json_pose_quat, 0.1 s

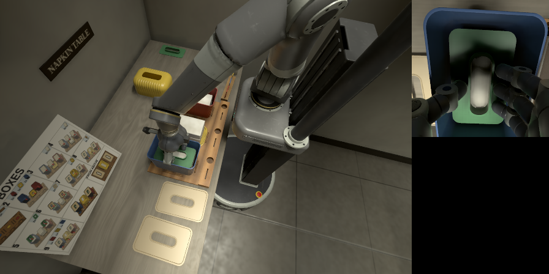R 367 270 124, 0 0 -100, 1 -100 0, 38, tips 0 -32 175, 30 30 178, 0 30 177, -30 30 178. Base. Camera 204 553 836, 7 -48 -88, -96 -26 7
{"arm": {"position": [0.367, 0.270, 0.124], "rotation": [0.002, -1.000, -0.004, 0.000], "gripper": 0.038, "thumb": [0.000, -0.032, 0.175], "index": [0.030, 0.030, 0.178], "middle": [0.000, 0.030, 0.177], "ring": [-0.030, 0.030, 0.178]}, "base": [0.000, 0.000, 0.000]}

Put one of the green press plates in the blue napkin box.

{"arm": {"position": [0.366, 0.270, 0.135], "rotation": [0.002, -1.000, -0.003, 0.000], "gripper": 0.040, "thumb": [0.000, -0.032, 0.176], "index": [0.030, 0.031, 0.178], "middle": [0.000, 0.031, 0.178]}}
